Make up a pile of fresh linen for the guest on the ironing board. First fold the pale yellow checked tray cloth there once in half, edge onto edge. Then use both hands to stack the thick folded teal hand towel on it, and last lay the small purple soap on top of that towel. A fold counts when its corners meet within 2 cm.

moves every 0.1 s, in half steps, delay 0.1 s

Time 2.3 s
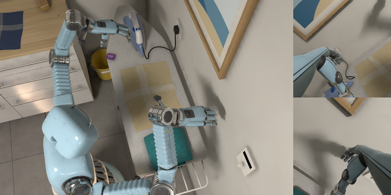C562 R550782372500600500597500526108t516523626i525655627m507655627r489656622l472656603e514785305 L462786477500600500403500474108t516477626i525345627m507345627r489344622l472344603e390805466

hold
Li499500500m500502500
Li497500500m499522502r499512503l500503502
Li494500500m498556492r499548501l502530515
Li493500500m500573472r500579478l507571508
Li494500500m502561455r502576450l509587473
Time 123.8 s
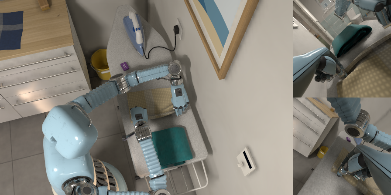C562 R484858407500600500481500598000t517579626i519593627m506568580r490565558l478562551e511828300 L538859418500600503481497598000t518419626i518404627m507429580r491437568l480439559e465827443

Lr499500496l500500497
Lr499500496l500500497
Lr499500496l500500497
Lr500500496l500500497
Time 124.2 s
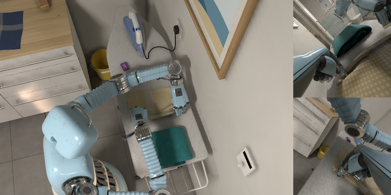C562 R484858407500600500481500598000t517579626i519593627m506568580r490565558l478562551e511828300 L538859418500600503481497598000t518419626i518404627m507429580r490438563l479439555e465827443

Ll500499497
Lr500499498
Lr499498498l500499498
hold
hold
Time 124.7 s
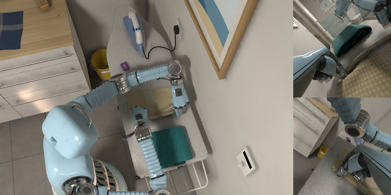C562 R484858407500600500481500598000t517579626i519593627m506568580r490565558l478562551e511828300 L538859418500600503481497598000t518419626i518404627m507429580r490436558l478438551e465827443

Lr500499499
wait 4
R500494500 L498490502
R499484504 L497480504501500496500
R497470508 L497470506501500494500
R497462510500498500500 L495464507501500494500
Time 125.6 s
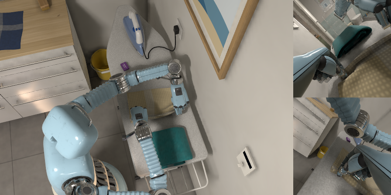C562 R484857408500600500481500598000t517579626i519593627m506568580r490565558l478562551e511827300 L538856418501600503481497598000t518419626i518404627m507429580r490436558l478438551e465827443

R497462510 L495462507501500492500
R497468508 L495466507501498492500
R497480504 L497480504
L500494500500500500500
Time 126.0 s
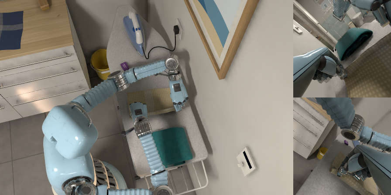C562 R483849410500600500480500598000t517579626i519593627m506568580r490565558l478562551e513823304 L537849420506600504480497598000t518419626i518404627m507429580r490436558l478438551e463825446

hold
L498500500
L498498500
hold
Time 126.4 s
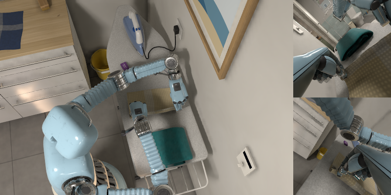C562 R483849410500600500480500598000t517579626i519593627m506568580r490565558l478562551e513822304 L537848420506600504480497598000t518419626i518404627m507429580r490436558l478438551e463825446

hold
hold
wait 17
R497486510 L495486509503500494500
R493470521 L491472519503500490500
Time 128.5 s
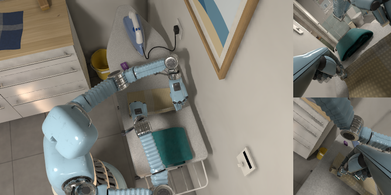C562 R483848410500600500481500598000t517579626i519593627m506568580r490565558l478562551e513822304 L537848420507600504480497598000t518419626i518404627m507429580r490436558l478438551e463825446

R490458529500498500500e503464535 L488460529502498486500
R491452533 L488452533502498484500
R489444539500498500500 L485442538503498480500
R486436545 L482438544505498478500e468478530
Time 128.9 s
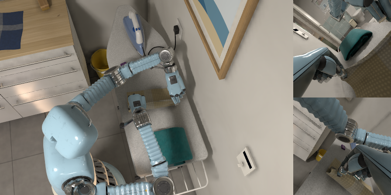C562 R482839417500600500479500598000t517579626i519593627m506568580r490565558l478562551e514816311 L536838427518598507479497598000t518419626i518404627m507429580r490436558l478438551e459823450

R485430548502498498500 L479434548505498476500
R485430548 L479432548503498476500
R485430550500498500500 L481434548503498476500
R483434552500496500500 L481436552505498475500
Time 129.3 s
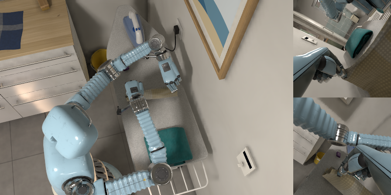C562 R479824428500600500478500597000t517579626i519593627m506568580r490565558l478562551e512805323 L532823438536593510476499597000t518419626i518404627m507429580r490436558l478438551e452818456

R482442560 L478444560505498476500
R481452566502498500500 L477454566503498480500
R481466564 L479468566502500486500
R482480560 L482482560503500490500
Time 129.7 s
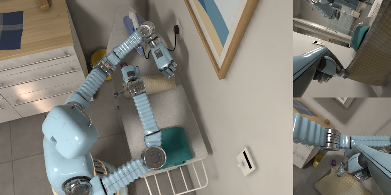C562 R475812441499600499475501597000t517579626i519593627m506568580r490565558l478562551e506795337 L529812452551585513475500597000t518419626i518404627m507429580r490436558l478438551e446814460

R485488550502500498500 L485488548503498494500
R488492543 L486492541503498496500
R492494531502500498500 L490494531503500496500
R495496522 L493496521503500496500
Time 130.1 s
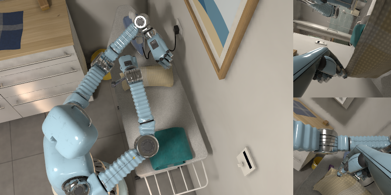C562 R472810452500600499475501597000t517579626i519593627m506568580r490565558l478562551e499791348 L526809463555583514475500597000t518419626i518404627m507429580r490436558l478438551e444810461

R499498510 L496498512
R498500502502500500500
L500498498
hold
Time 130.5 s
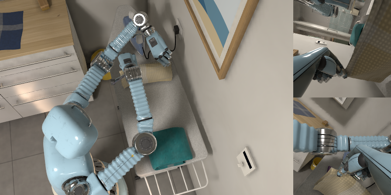C562 R471809454500600500475500597000t517579626i519593627m506568580r490565558l478562551e497791350 L525809465556582514475500597000t518419626i518404627m507429580r490436558l478438551e444809462

hold
hold
R500498498
R500496498
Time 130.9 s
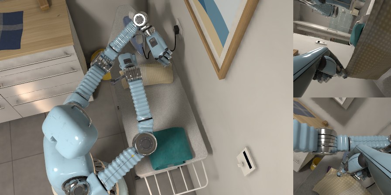C562 R471809454500600500475500597000t517579626i519593627m506568580r490565558l478562551e497791350 L525809465555582515475500597000t518419626i518404627m507429580r490436558l478438551e444809462

hold
hold
hold
hold
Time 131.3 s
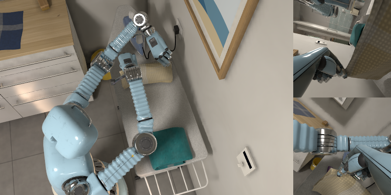C562 R472809454500600500475500597000t517579626i519593627m506568580r490565558l478562551e497791350 L525809465555582515475500597000t518419626i518404627m507429580r490436558l478438551e444809462

hold
hold
hold
hold
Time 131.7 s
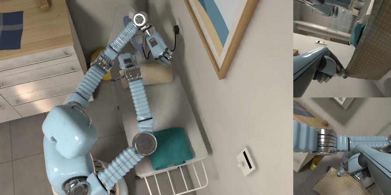C562 R472809454500600500475500597000t517579626i519593627m506568580r490565558l478562551e497790350 L525809465555582515475500597000t518419626i518404627m507429580r490436558l478438551e444809462

hold
hold
hold
hold
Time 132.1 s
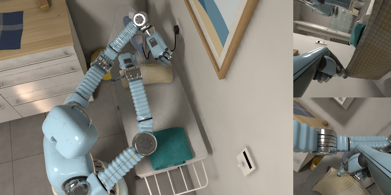C562 R472809454500600500475500597000t517580626i519593628m506568580r490565558l478562551e497791350 L525809465555582515475500597000t518419626i518404627m507429580r490436558l478438551e444809462

hold
hold
hold
hold
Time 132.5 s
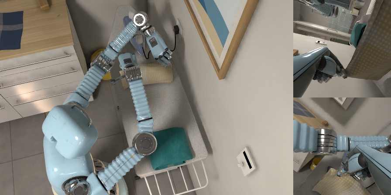C562 R472809454500600500475500597000t517580626i519593628m506568580r490565558l478562551e497791350 L525809465555582515475500597000t518419626i518404627m507429580r490436558l478438551e444809462

hold
hold
hold
hold
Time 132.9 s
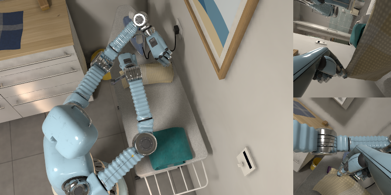C562 R472809454500600500475500597000t517580626i519593628m506568580r490565558l478562551e497791350 L525809465555582515475500597000t518419626i518404627m507429580r490436558l478438551e444809462

hold
hold
hold
hold
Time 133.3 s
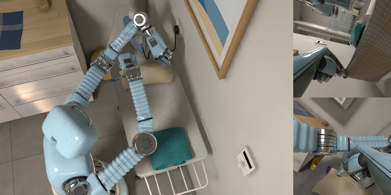C562 R472809454500600500475500597000t517580626i518593628m506568580r490565558l478562551e497791350 L525809465555582515475500597000t518419626i518404627m507429580r490436558l478438551e444809462

hold
hold
hold
hold
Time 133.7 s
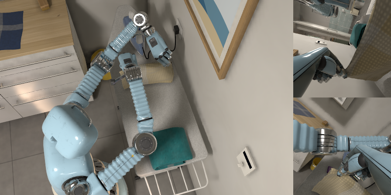C562 R472809454500600500475500597000t517580626i518593628m506567580r490565558l478562551e497790350 L525809465555582515475500597000t518419626i518404627m507429580r490436558l478438551e444809462

hold
hold
hold
Rm501499496
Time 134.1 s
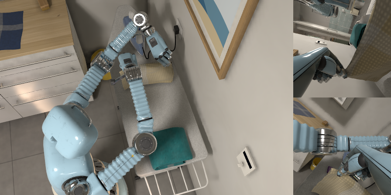C562 R472809454500600500475500597000t517580626i518593628m506567580r490565558l478562551e497791350 L525809465555582515475500597000t518419626i518404627m507429580r490436558l478438551e444809462

hold
hold
hold
hold
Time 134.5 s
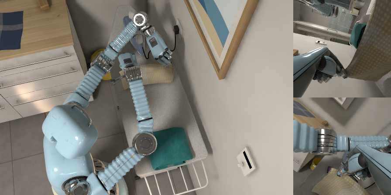C562 R472809454500600500475500597000t517580626i518593628m506567580r490565558l478562551e497791350 L525809465555582515475500597000t518419626i518404627m507429580r490436558l478438551e444809462

hold
hold
hold
hold
hold
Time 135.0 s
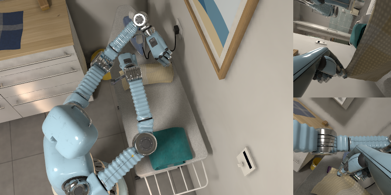C562 R472809454500600500475500597000t517580626i518593628m506567580r490565558l478562551e497791350 L525809465555582515475500597000t518419626i518404627m507429580r490436558l478438551e444809462

hold
hold
hold
hold
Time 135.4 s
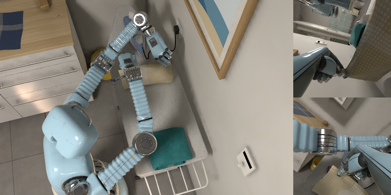C562 R472809454500600500475500597000t517580626i518594628m506567580r490565558l478562551e497791350 L525809465555582515475500597000t518419626i518404627m507429580r490436558l478438551e444809462

hold
hold
hold
hold
hold
hold
hold
hold
hold
hold
hold
hold
hold
Lm501501496
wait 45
R502502484 L504502484
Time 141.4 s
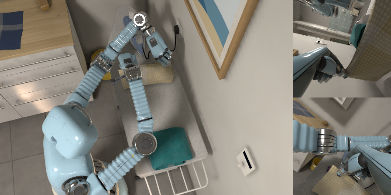C562 R472809454500600500475500597000t517580626i518594628m506567580r490565558l478562551e497791350 L525809465555582515475500597000t518419626i518404627m507429580r490436558l478438551e444809462

R506504469502500500500 L509504467502500500500
R514506455504500501500e534512458 L512506453504500501500
R515510446 L513508447504500501500
R516520440502498502500 L514520441504500503500
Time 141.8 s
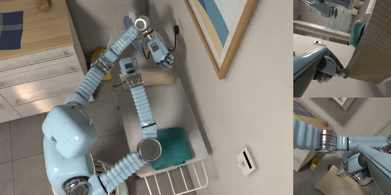C562 R473810447500600502475498597000t517580626i518594628m506567580r490565558l478562551e501792345 L527810458555582517474498597000t518419626i518404627m507429580r490436558l478438551e443812462

R517530436504498503500 L517532436504500503500
R519538436506500503500 L519540436506500501500e494532497
R516544440506500503500 L516544440506500501500
R514550443504500503500 L514546443506502501500
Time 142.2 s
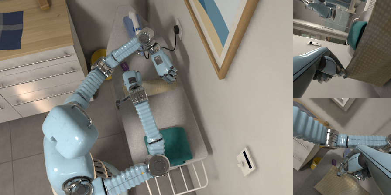C562 R477818434499600506475494597000t517580626i518594628m506567580r490565558l478562551e509801331 L531818444554582521474493596000t518419626i518404627m507429580r490436558l478438551e443818461

R515552446504500503500 L513550445506502501500
R515554446504498503500 L513554447506500501500
R513554447504498503500 L515554450506500501500
R513556451504500503500 L513556449506500503500
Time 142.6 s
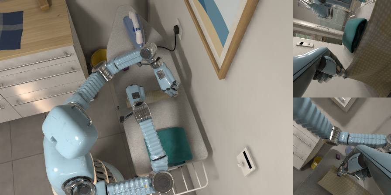C562 R480829422497599510475489596000t517580626i518594628m506567580r490565558l478562551e513813317 L534829433553581525474488596000t518419626i518404627m507429580r490436558l478438551e443825459

R514558454504500501500 L513556451506500501500
R512558453504500501500 L512560455504502501500
R512558457 L510560459504502501500
R511558463502500502500 L509558463504500501500
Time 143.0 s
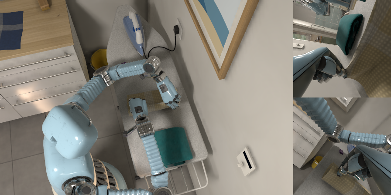C562 R483842412497599514475486596000t517580626i518594628m506567580r490565558l478562551e512825303 L537842422552581528475483595000t518419626i518404627m507429580r490436558l478438551e444832456

R509554467504500503500 L509552467504500501500
R506546471 L506544473504500501500
R505536476 L505536476
R504526484500498500500 L504528482502500500500
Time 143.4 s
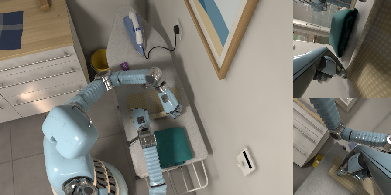C562 R485853405496599516475483595000t517580626i518594628m506567580r490565558l478562551e509833292 L538853416551580530475480595000t518419626i518404627m507429580r490436558l478438551e444838453

R504520488 L502520486
R501512492 L501510492
hold
hold
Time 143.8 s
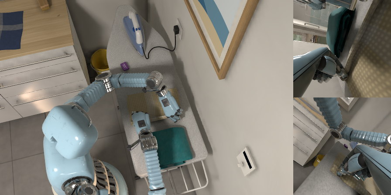C562 R485857403496599516474483595000t517580626i518594628m506567580r490565558l478562551e508836288 L539857413551580531475479595000t518419626i518404627m507429580r490436558l478438551e444840452

hold
R500498500502500500500
hold
hold
hold
